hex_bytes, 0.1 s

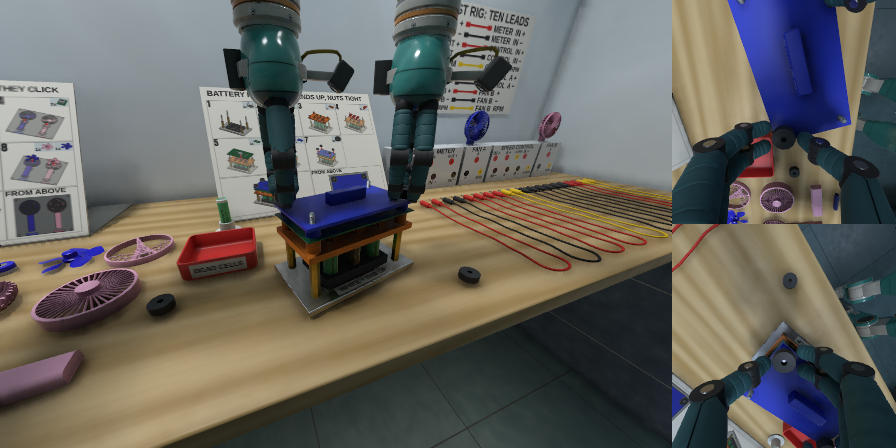R 87 76 284, 0 100 0, -22 0 -98, 27, tips 0 -23 145, 12 22 147, -12 22 147. L -62 75 264, 0 100 0, 26 0 -97, 28, tips 0 23 145, 12 -22 147, -12 -21 146. Head -6 25. Camera 200, 0 42 91, 100 0 0

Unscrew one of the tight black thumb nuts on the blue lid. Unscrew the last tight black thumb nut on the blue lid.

8008008007F5806AE1C8B8008008008008008008008008008068007FF803800ADCC8B800800800800800800800800800800800
